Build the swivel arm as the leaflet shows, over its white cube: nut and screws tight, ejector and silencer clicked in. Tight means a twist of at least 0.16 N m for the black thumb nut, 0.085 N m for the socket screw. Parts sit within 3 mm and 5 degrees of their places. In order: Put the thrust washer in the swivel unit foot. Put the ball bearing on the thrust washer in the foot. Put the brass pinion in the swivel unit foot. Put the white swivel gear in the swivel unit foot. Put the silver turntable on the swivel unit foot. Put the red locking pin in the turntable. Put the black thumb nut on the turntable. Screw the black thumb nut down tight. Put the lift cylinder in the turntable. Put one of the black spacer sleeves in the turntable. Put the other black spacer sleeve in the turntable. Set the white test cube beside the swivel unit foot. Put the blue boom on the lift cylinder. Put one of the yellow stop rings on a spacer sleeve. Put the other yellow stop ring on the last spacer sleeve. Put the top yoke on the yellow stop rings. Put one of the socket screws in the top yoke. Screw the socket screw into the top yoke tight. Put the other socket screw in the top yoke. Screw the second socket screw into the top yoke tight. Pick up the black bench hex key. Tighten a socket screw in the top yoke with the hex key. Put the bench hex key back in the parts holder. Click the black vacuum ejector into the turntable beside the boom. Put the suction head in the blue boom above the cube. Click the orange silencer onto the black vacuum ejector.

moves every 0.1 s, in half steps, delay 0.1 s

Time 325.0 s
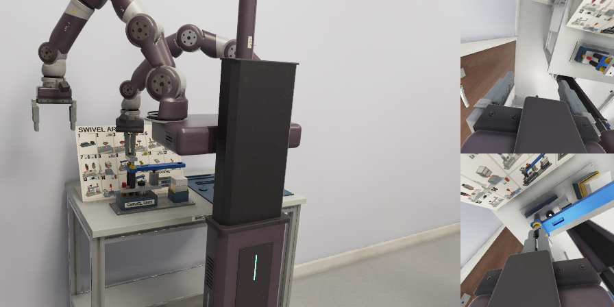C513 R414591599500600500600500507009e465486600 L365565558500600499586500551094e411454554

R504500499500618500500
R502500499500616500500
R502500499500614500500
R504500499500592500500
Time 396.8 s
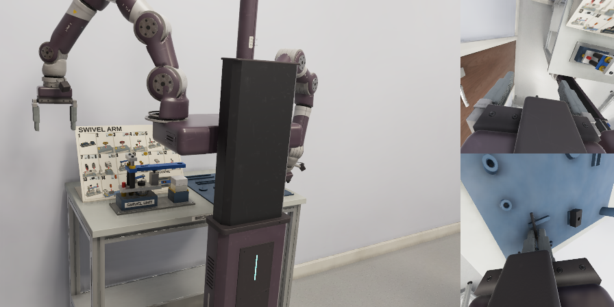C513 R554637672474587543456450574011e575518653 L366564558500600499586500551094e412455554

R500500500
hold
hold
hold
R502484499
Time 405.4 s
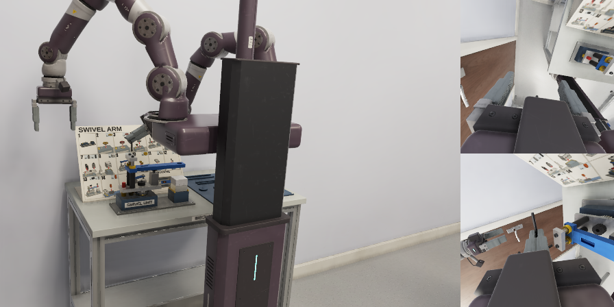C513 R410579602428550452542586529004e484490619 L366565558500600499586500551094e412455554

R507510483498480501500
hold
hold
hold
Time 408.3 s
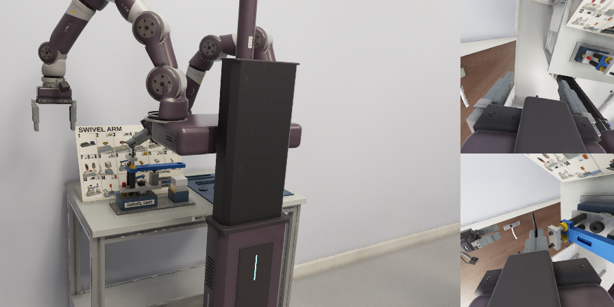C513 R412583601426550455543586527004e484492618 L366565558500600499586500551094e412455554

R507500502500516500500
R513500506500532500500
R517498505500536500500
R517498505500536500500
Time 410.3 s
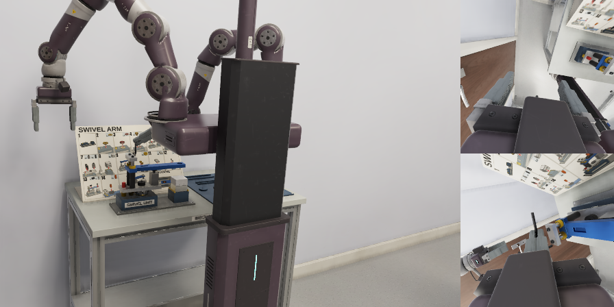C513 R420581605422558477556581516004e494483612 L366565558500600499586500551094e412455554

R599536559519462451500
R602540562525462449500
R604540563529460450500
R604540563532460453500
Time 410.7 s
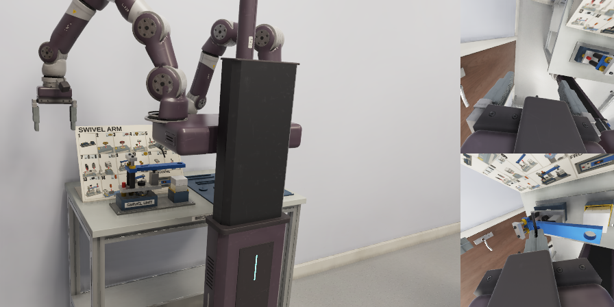C513 R439587616450581471570558540004e493477621 L366565558500600499586500551094e412455554

R603542566534462457500
R599546567536462462500
R597546566537462466500
R594544565533462474500
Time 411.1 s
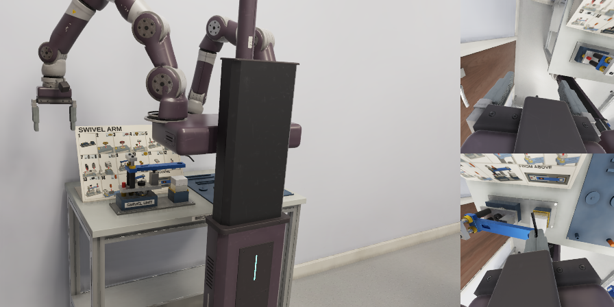C513 R463598632488598486564518574004e487475631 L366565558500600499586500551094e412455554

R591542562526462483500
R596542556516462490500
R601540548508460497500
R605538535502460499500e581538531 Le500498500
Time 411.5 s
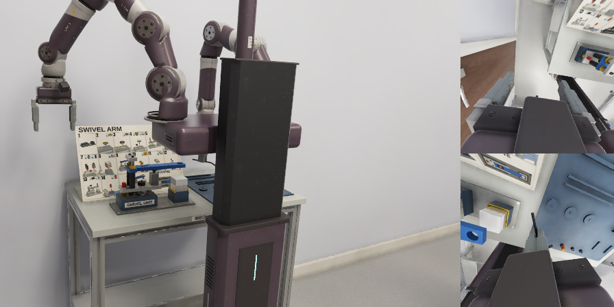C513 R479606645500600499545501589004e488479640 L365565558500600499586500551094e412455554

R609536528502462499500e584538530 Le498498501
R610536523502462499500e575534540 Le498498501
R608536524504462499500e569532559
R604538525508462499500e567534570
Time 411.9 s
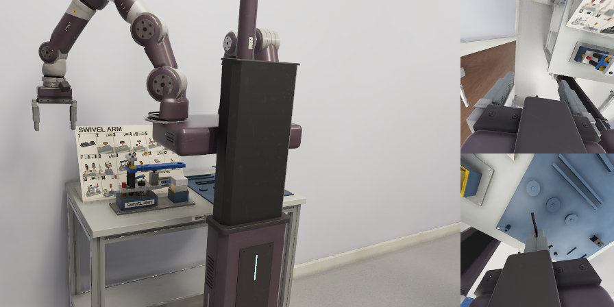C513 R501613653500600499517501599004e507487645 L366564558500600499586500551094e412455554

R602538526513462502500
R602536532524462502500
R605534534532462502500
R603532534537462504500
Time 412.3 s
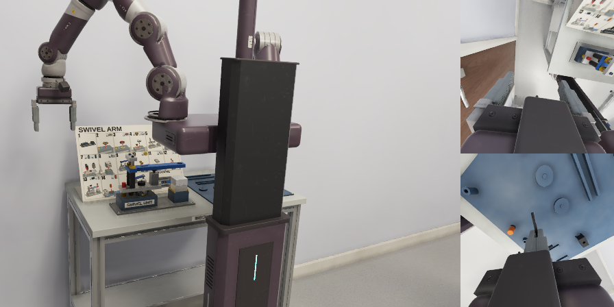C513 R523621660496600509488491599004e526495657 L365565558500600499586500551094e411454554

R601530535539462510500
R597532536539462514500
R591534532535464515500
R569534521527474512500
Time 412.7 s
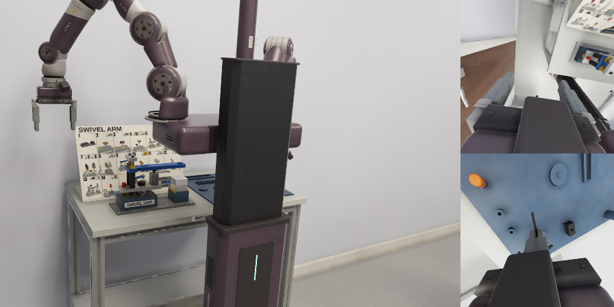C513 R544629668482593532463463585004e558506655 L366565558500600499586500551094e411454554

R544530510517484507500
R520518504
hold
R500498500
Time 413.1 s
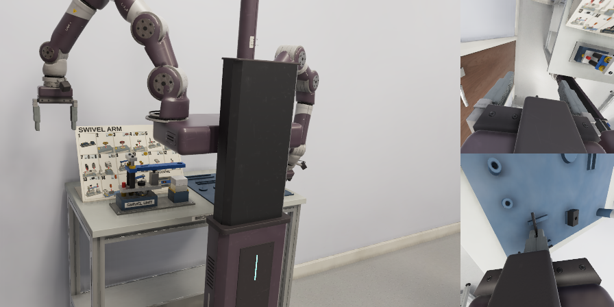C513 R555635672471586541455450574004e575516650 L366564558500600499586500551094e411454554

hold
hold
hold
R500500500
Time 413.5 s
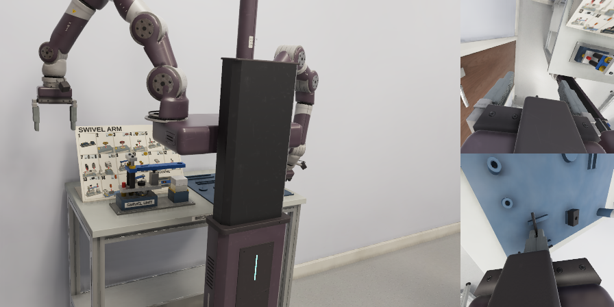C513 R555635672472586541455450574004e575516650 L366565558500600499586500551094e411454554

R497500499
hold
hold
hold
R500504500
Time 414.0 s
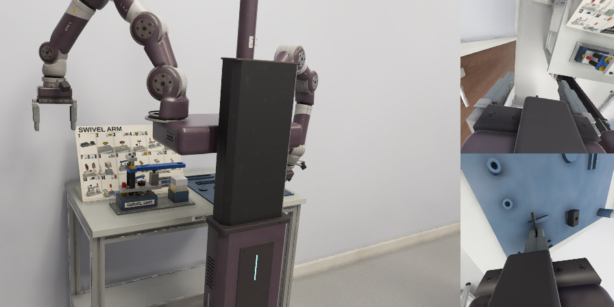C513 R554635672472586541455450574004e574516650 L366564558500600499586500551094e411454554

R498508501
R499508498
R499506498502502499500
R500502500
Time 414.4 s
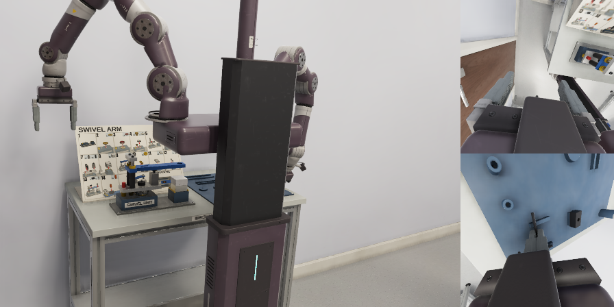C513 R554637672472586542455450574004e574518650 L366564558500600499586500551094e411454554

R500500500500500500514
R499500498500500500506
hold
hold
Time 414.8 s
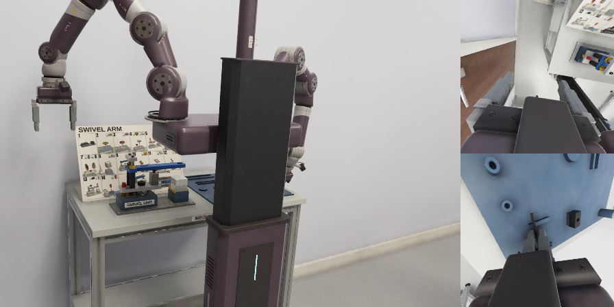C513 R554637672472586542455449574010e574518650 L366565558500600499586500551094e411454554

R504500499
R504496499
R505492496
R506486492
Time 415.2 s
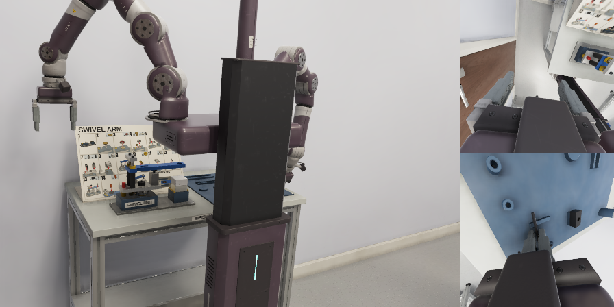C513 R554636671472586542455449574010e575518650 L366564558500600499586500551094e411454554

R505480490499500498500
R502476495495502485500
R502474499490506472500
R500474500488506464500
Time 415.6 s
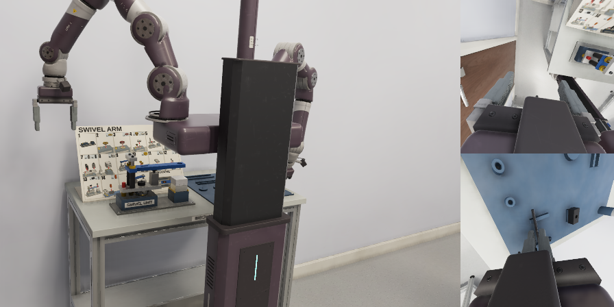C513 R555632670479589541453455576010e572513650 L366564558500600499586501551094e411454554

R497476499488506464500
R499478498485506469500
R502480499481504475500
R500484500473502490500
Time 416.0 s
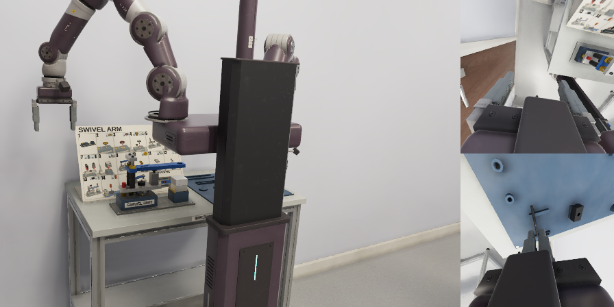C513 R555627670504595531447475581010e556504652 L366565558500600499586501551094e411454554

R498486501465500504500
R500490500462500511500e503482528 Le502500499
R503494501463500511500
R504496501477500506500
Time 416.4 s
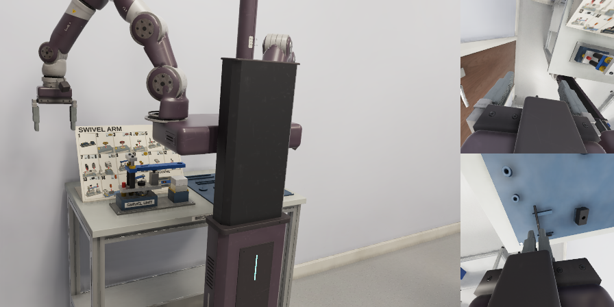C513 R555625670502600507448495585010e552499656 L366565558500600499586500551094e411454554

R502498499
hold
hold
R500490500
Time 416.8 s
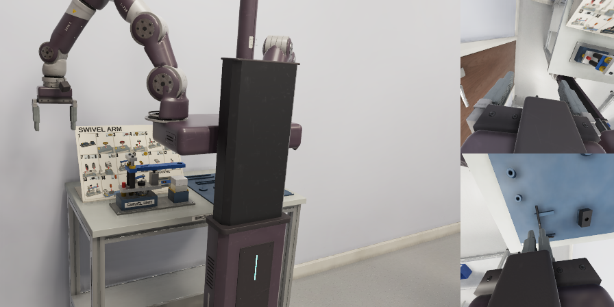C513 R555625670500600500448500585010e552499658 L366564558500600499586500551094e411454554

R498484505
R481488532
R464500561500500500523
R453510578
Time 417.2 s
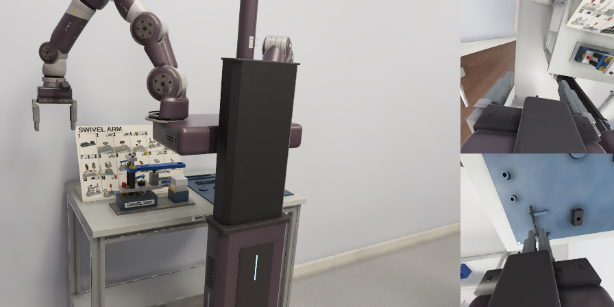C513 R552623675500600500448500585010e550497658 L366564558500600499586500551094e411454554

R449518585501502502500
R453526578
R462530562
R480522532
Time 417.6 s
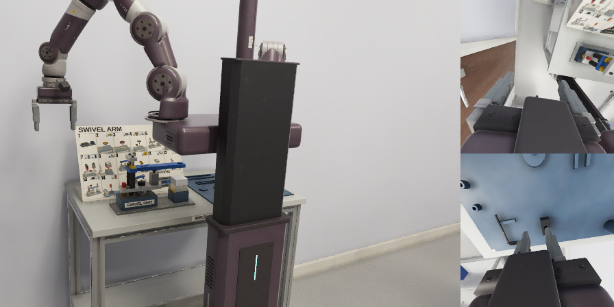C513 R541628692500600499449501586033e541505665 L366565558500600499586500551094e411454554

R494514508
hold
hold
hold
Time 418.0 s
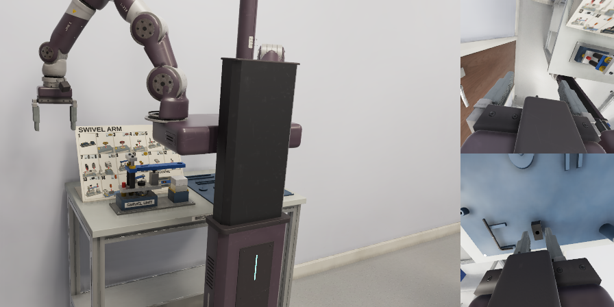C513 R540630695500600500449500586033e539509667 L366564558500600499586500551094e411454554

hold
R502510499
R502520499
R502524499
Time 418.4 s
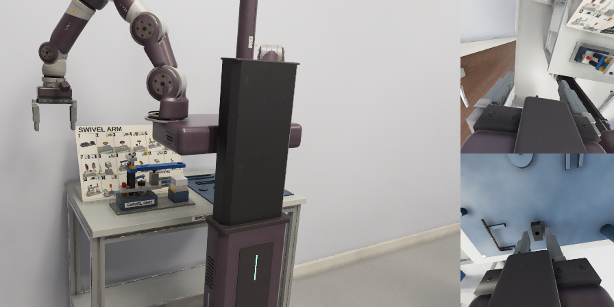C513 R540632695500600500449500586033e539510667 L366565558500600499586500551094e411454554

R502520499
R501512497
hold
hold
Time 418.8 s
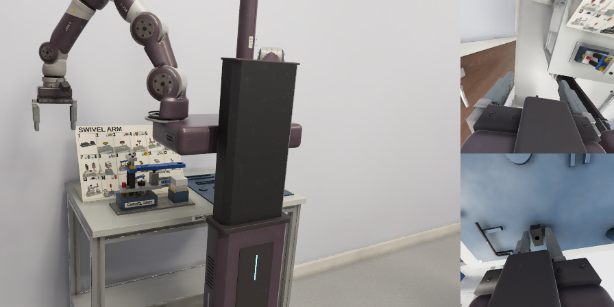C513 R540636695500600500449500586033e539514668 L366565558500600499586500551094e411454554

R499498498500500500476
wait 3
R501500497
hold
hold
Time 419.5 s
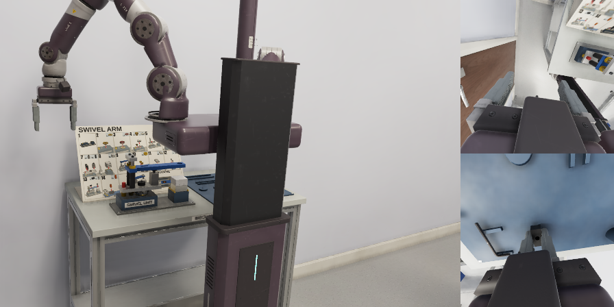C513 R540636695500600500449500586020e539514668 L366565558500600499586500551094e411454554

hold
R502474499
R496448495
R473444476
R446454455
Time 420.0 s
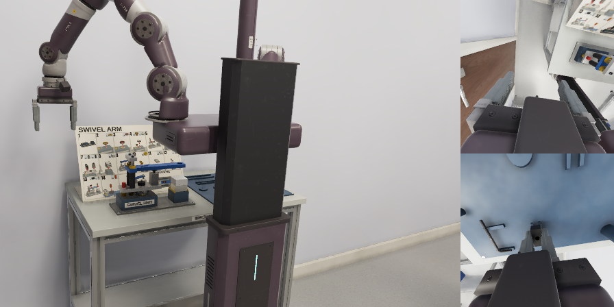C513 R539629694500600501449499586020e537506666 L366564558500600499586501551094e411454554

R427460443
R418462435
R415464432
R417466431498500501500
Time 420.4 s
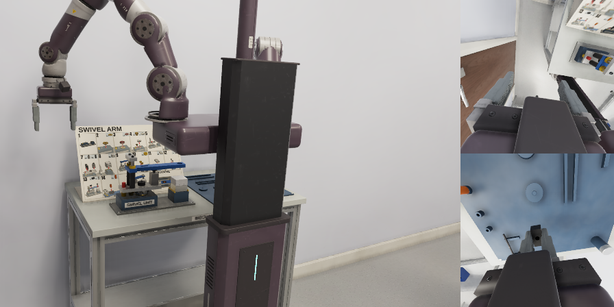C513 R525622683500600501449500586020e528498662 L366565558500600499586501551094e411454554

R417466431
R418466433
R418466433
R417464431
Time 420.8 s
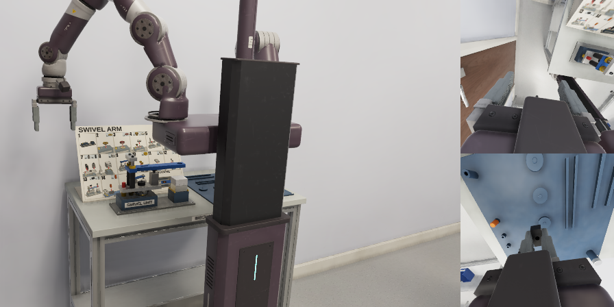C513 R507614668501600501449500586020e514489653 L366565558500600499586501551094e411454554

R419464431
R417466431
R417466431
R417464431
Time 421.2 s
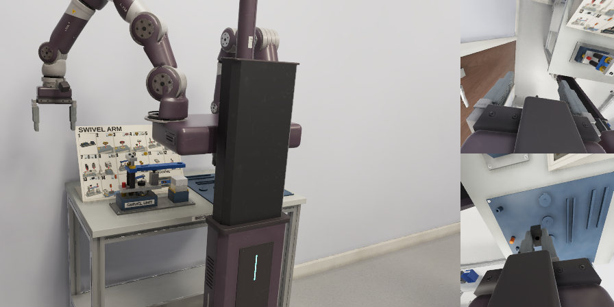C513 R490607654501600501449500586020e501482640 L365565558500600499586500551094e411454554

R418464433
R417466431
R417468431
R417470431
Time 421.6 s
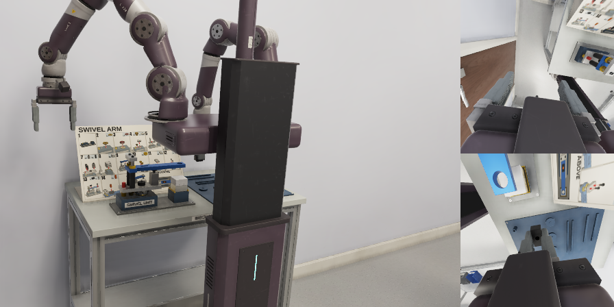C513 R469599637501600501449500586020e489476623 L365565558500600499586500551094e411454554

R417476431
R414482430
R414488430
R414490428
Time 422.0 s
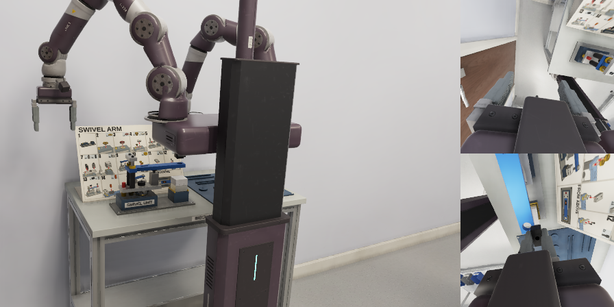C513 R451594622501600501449500586020e482476612 L366565558500600499586500551094e411454554

R414492430
R414494430
R425502437
R440510449
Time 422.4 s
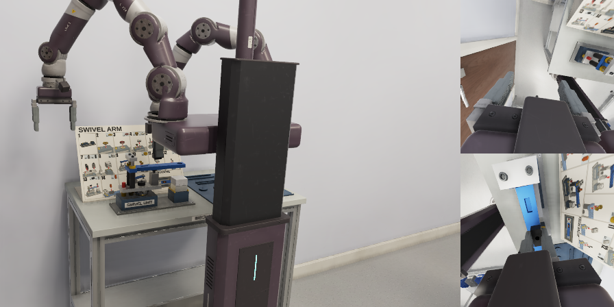C513 R433593607501600500449500586020e474481603 L365565558500600499586500551094e411454554

R464514470
R488516489
R502510499498502501500
hold
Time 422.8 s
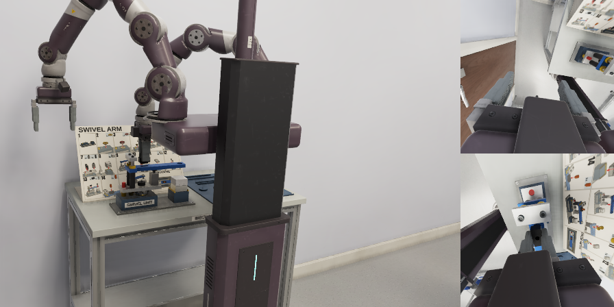C513 R426597602501600500449501586020e470486601 L365565558500600499586500551094e411454554

hold
hold
R501506497
R501514497501498502500
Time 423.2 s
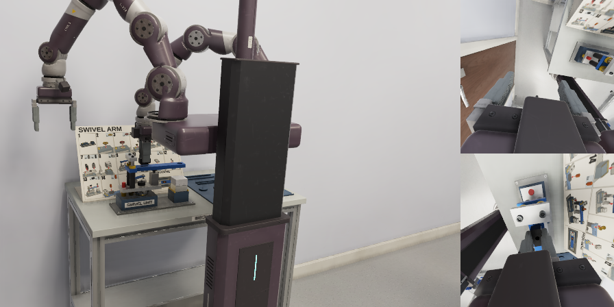C513 R426597602501600499449501586020e470486601 L366565558500600499586500551094e411454554

R502518499
R503516501
R502510499
hold
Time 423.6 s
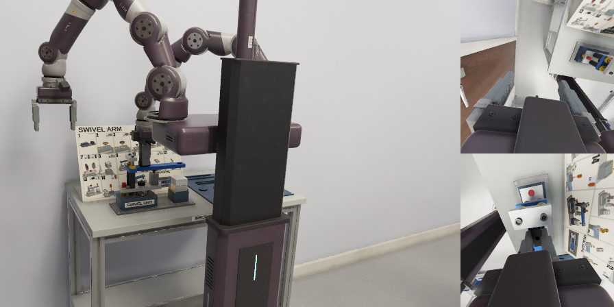C513 R426600602500600500448500586020e470488601 L366564558500600499586500551094e411454554

hold
R502504499
R502498499
R502496499
